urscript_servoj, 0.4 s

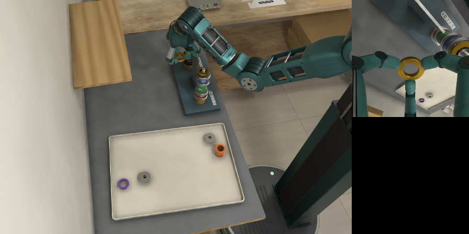R joints 41 37 86 -22 -90 -151, 452 -375 222, -1 1 -100, -23 97 1, 38, tips 0 -27 136, 24 14 136, -24 14 136. Torso joints 835. Base. Camera 645 484 1124, -12 -55 -83, -98 19 2
servoj([0.7118, 0.6458, 1.5095, -0.3815, -1.5674, -2.6352])
rq_move(190)
set_thumb([0.000, -0.027, 0.136])
set_index([0.024, 0.014, 0.136])
set_middle([-0.024, 0.014, 0.136])
set_torso([0.835])
set_base([0.000, 0.000, 0.0000])

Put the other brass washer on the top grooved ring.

servoj([0.8759, 0.7978, 1.2602, -0.4475, -1.5116, -2.4975])
rq_move(216)
set_thumb([0.000, -0.021, 0.133])
set_index([0.015, 0.010, 0.132])
set_middle([-0.015, 0.009, 0.132])
set_base([0.000, 0.000, -0.0001])
